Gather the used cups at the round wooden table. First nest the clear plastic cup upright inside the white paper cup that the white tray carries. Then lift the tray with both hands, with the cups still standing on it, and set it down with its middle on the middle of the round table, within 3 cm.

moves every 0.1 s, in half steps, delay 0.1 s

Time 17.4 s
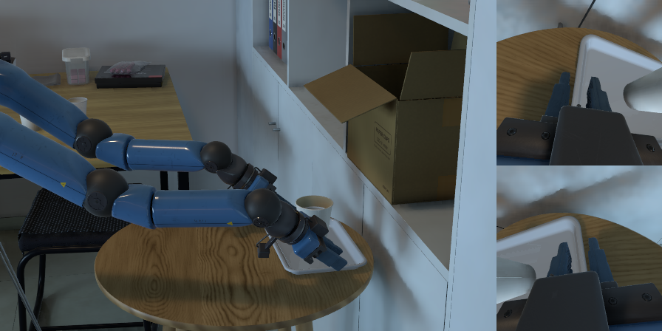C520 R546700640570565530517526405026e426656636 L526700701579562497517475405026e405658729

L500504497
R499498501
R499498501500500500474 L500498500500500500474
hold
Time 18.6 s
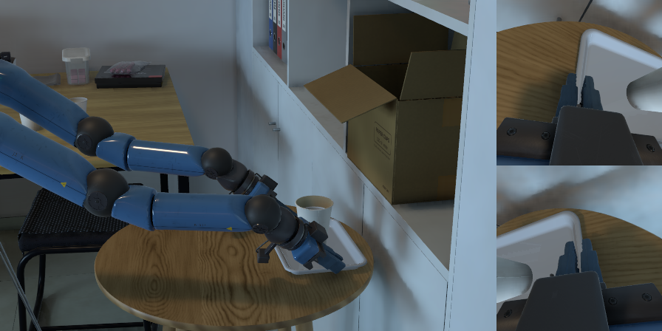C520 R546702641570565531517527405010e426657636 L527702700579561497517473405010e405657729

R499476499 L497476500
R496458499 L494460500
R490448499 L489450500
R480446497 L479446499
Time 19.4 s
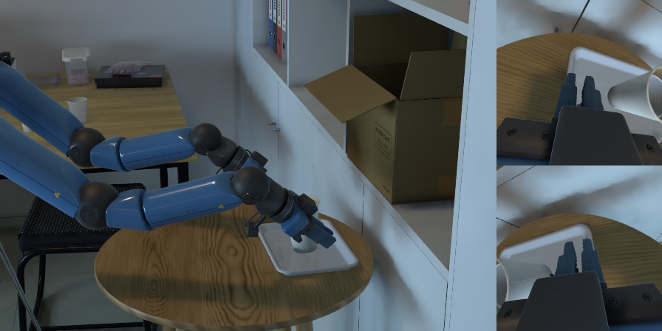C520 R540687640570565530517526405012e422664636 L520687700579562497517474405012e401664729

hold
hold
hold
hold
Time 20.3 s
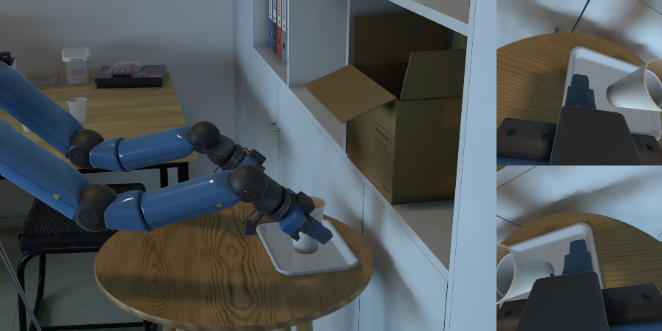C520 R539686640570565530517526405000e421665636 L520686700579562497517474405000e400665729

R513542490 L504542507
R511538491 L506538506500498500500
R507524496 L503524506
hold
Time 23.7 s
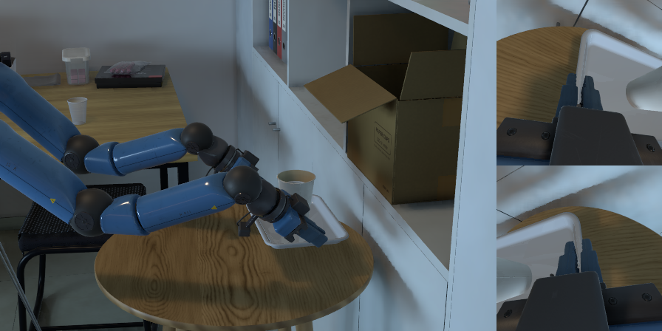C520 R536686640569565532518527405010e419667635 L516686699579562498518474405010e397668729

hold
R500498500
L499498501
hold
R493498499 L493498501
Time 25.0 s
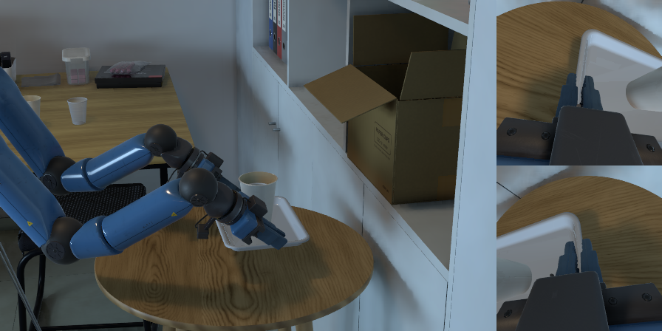C520 R513687638570565531517527405010e404683636 L493687697579561497517473405010e383683730

R449540494 L449542497
R466552497 L466554497503500500500
R480554497 L480556500
R487546499 L489546500
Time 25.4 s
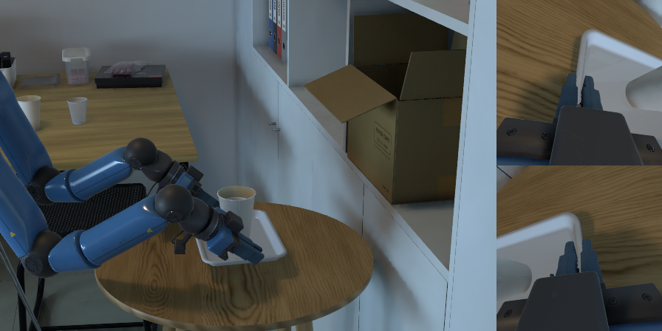C520 R503696637570565531517527405010e393691637 L483696696579561497517473405010e372690733

R494530500 L494532500
R497516500 L497518500
R500506500497500500500
hold
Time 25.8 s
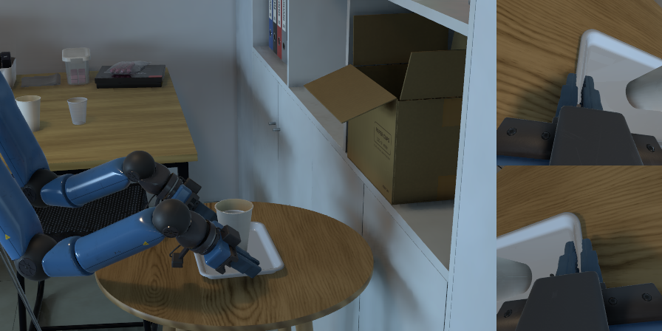C520 R502702637570565531517527405010e389693638 L482702696579561497517473405010e369692734

hold
R500500500497502500516 L500500500501500501516
hold
hold
hold
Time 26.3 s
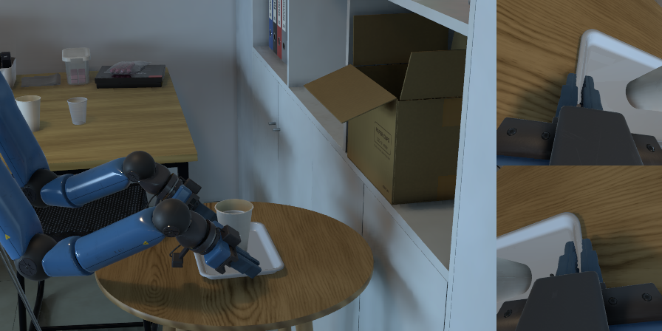C520 R502702637570565530517526405010e389693638 L482702696579561497517473405012e369692734

L500498500
R500500500500500500500
R499492499 L500492503
R500478494 L499480504
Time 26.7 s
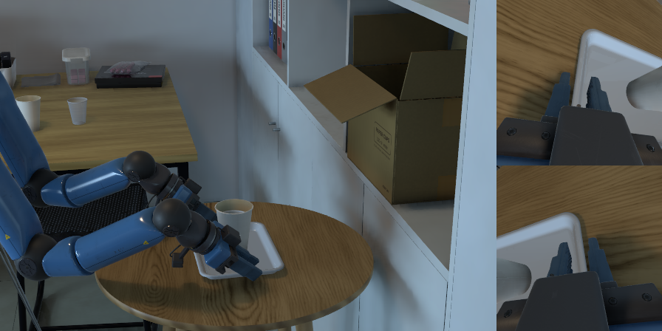C520 R502702637570565530517526405026e389693638 L482702696579562497517474405026e369692734

R500458489500500500505 L496460510500500500505
R499438482 L492438517
R493426473500500500517 L483424523500500500522
R486422466 L475422528
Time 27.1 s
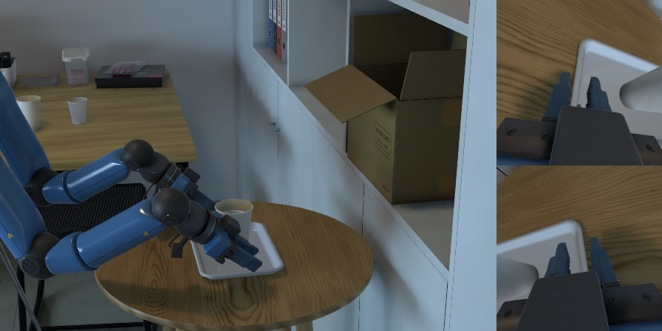C520 R502694635570565530517526405031e392691636 L481694699579562497517474405026e371691734

R482424462500500500519 L470424530500500500538
R482426459 L470426530
R484440468500498500508 L475440526500498500517
R490458479 L482458518
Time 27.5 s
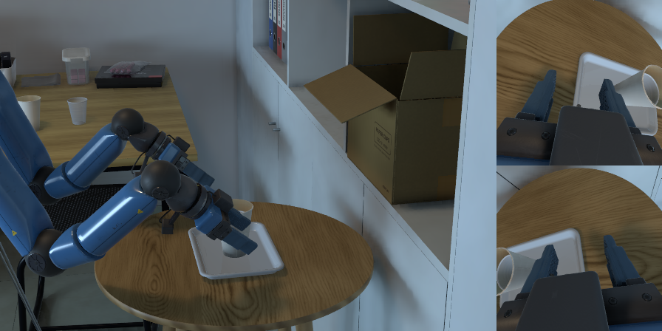C520 R498677627570565530517526405064e397687631 L475677705579561497517474405064e373690734

R496476487 L490476513501500501500
R499490496
hold
R500500500
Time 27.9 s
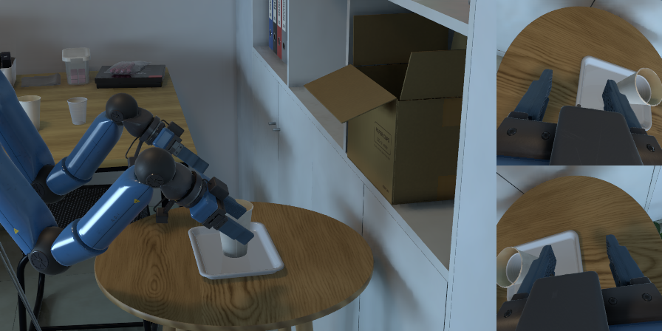C520 R497671623570565530517526405070e399685628 L473671708579562497517474405070e374690734

hold
hold
hold
hold
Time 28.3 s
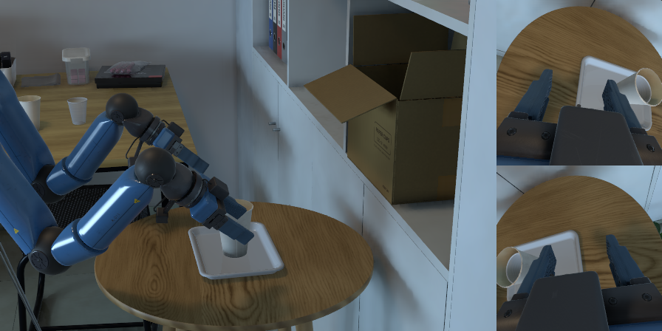C520 R497671623570565530517526405070e399685628 L473671708579562497517474405070e374690734

hold
hold
hold
hold
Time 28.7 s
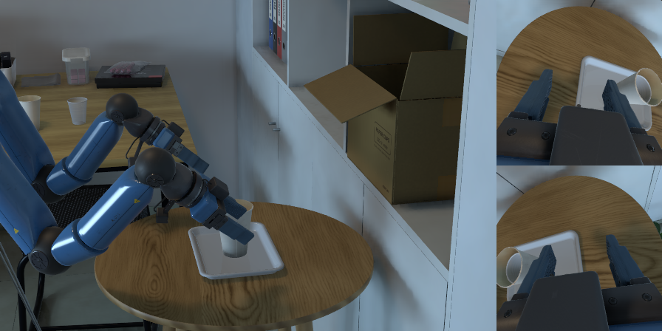C520 R497671623570565530517526405070e399685628 L473671708579562497517474405070e374690734

done
